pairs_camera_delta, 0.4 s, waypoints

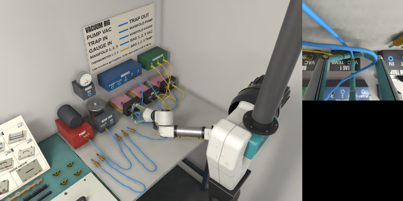R -106 73 1575, -62 -4 78, -78 -6 -62, 10, tips 0 -12 197, 10 5 198, -9 5 197. Base. Camera 1101, 0 -77 -64

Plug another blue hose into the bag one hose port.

position x=-6 y=-3 z=+8 rotation rx=-0.2 ry=+0.2 rz=-0.1 grip=+20 thumb thumb_x=+0 thumb_y=+24 thumb_z=-10 index index_x=-33 index_y=-19 index_z=-18 middle middle_x=+31 middle_y=-18 middle_z=-16 | base forward=+0 left=+0 turn_left=+0.0
